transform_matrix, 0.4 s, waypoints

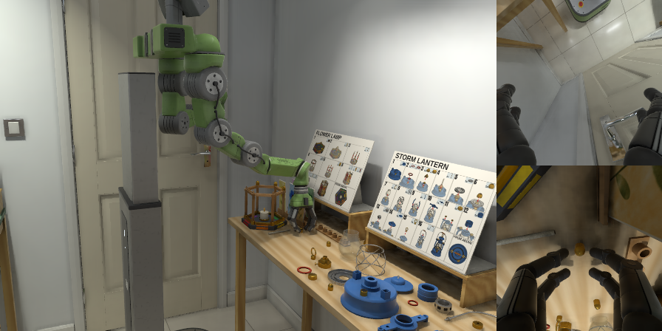R 533 -128 824, -2 -18 -98, 99 -11 0, 30, tips 18 -23 147, 18 23 146, -18 23 147, -18 -23 147. L 399 524 1095, 0 0 -100, -85 53 0, 126, tips 18 96 131, 18 -96 133, -18 -97 133, -18 96 132. Base. Camera -366 -1543 1431, 41 89 -20, 91 -41 2
right matrix: 0.110 0.994 -0.019 0.533 0.978 -0.111 -0.176 -0.128 -0.177 0.001 -0.984 0.824; gripper: 0.030; thumb: 0.018 -0.023 0.147; index: 0.018 0.023 0.146; middle: -0.018 0.023 0.147; ring: -0.018 -0.023 0.147
left matrix: -0.534 -0.845 -0.001 0.399 -0.845 0.534 0.000 0.524 0.001 0.001 -1.000 1.095; gripper: 0.126; thumb: 0.018 0.096 0.131; index: 0.018 -0.096 0.133; middle: -0.018 -0.097 0.133; ring: -0.018 0.096 0.132
base: 0.000 0.000 0.000

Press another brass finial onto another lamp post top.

right matrix: 0.110 0.994 -0.016 0.534 0.978 -0.111 -0.175 -0.127 -0.176 0.004 -0.984 0.821; index: 0.018 0.024 0.147
left matrix: -0.534 -0.845 -0.002 0.399 -0.845 0.534 0.000 0.524 0.001 0.001 -1.000 1.095; index: 0.018 -0.097 0.132; middle: -0.018 -0.097 0.132; ring: -0.018 0.097 0.132
